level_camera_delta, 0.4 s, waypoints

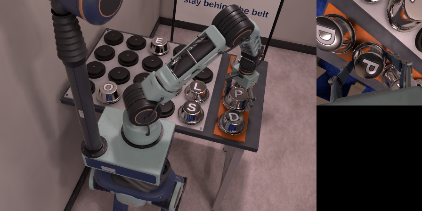R 377 1096 948, 0 100 0, -58 0 82, 115. Base. Camera 1127, 2 77 64, 100 -3 0

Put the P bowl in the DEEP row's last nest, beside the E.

R500443500500500500492 B500500500
